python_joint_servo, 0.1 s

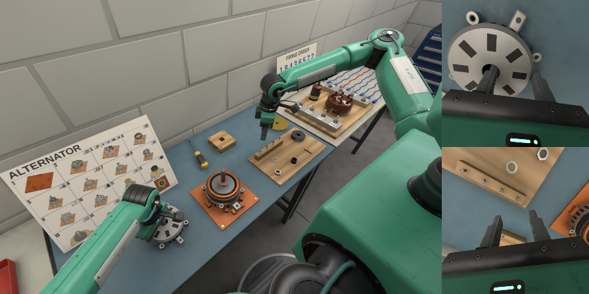R joints 113 37 -114 112 -76 74 27, 524 -144 146, -1 0 -100, -68 73 1, 46. L joints 88 74 -104 122 -99 77 -96, 452 374 21, -1 1 -100, -57 82 1, 55. Torso joints 636. Base. Camera 112 369 700, 57 -41 -71, -58 -82 1
right.servo_j([1.975, 0.637, -1.994, 1.956, -1.324, 1.296, 0.463])
right.gripper.move(0.046)
left.servo_j([1.542, 1.292, -1.824, 2.126, -1.731, 1.346, -1.680])
left.gripper.move(0.055)
torso.move(0.636)
base.move(0.000, 0.000, 0.000)

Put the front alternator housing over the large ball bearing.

right.servo_j([1.976, 0.638, -1.994, 1.958, -1.324, 1.295, 0.463])
left.servo_j([1.550, 1.297, -1.806, 2.132, -1.715, 1.366, -1.569])
left.gripper.move(0.045)
